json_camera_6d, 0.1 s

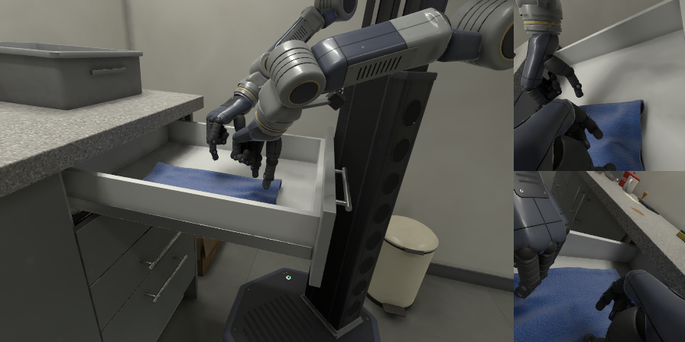R -75 -40 650, -9 97 23, -78 7 -62, 20, tips 15 22 124, 15 72 125, 6 43 74, -10 40 66, -21 39 59. L 8 12 561, -6 92 40, 41 39 -83, 21, tips 15 -22 124, 15 -72 126, 6 -44 75, -10 -40 67, -22 -39 60. Camera 1067, 7 -91 -41
{"right": {"position": [-0.075, -0.040, 0.650], "rotation": [0.617, 0.233, -0.752, -0.782, 0.075, -0.618], "gripper": 0.020, "thumb": [0.015, 0.022, 0.124], "index": [0.015, 0.072, 0.125], "middle": [0.006, 0.043, 0.074], "ring": [-0.010, 0.040, 0.066], "little": [-0.021, 0.039, 0.059]}, "left": {"position": [0.008, 0.012, 0.561], "rotation": [0.912, -0.111, 0.395, 0.406, 0.387, -0.828], "gripper": 0.021, "thumb": [0.015, -0.022, 0.124], "index": [0.015, -0.072, 0.126], "middle": [0.006, -0.044, 0.075], "ring": [-0.010, -0.040, 0.067], "little": [-0.022, -0.039, 0.060]}}

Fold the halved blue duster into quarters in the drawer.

{"right": {"position": [-0.050, -0.036, 0.650], "rotation": [0.498, 0.185, -0.847, -0.865, 0.035, -0.501], "gripper": 0.022, "thumb": [0.015, 0.021, 0.124], "index": [0.014, 0.072, 0.125], "middle": [0.006, 0.043, 0.074], "ring": [-0.010, 0.040, 0.066], "little": [-0.021, 0.039, 0.059]}, "left": {"position": [0.009, 0.015, 0.554], "rotation": [0.851, -0.154, 0.503, 0.522, 0.370, -0.769], "gripper": 0.022, "thumb": [0.015, -0.021, 0.125], "index": [0.015, -0.073, 0.126], "middle": [0.006, -0.044, 0.075], "ring": [-0.010, -0.040, 0.067], "little": [-0.021, -0.039, 0.060]}}
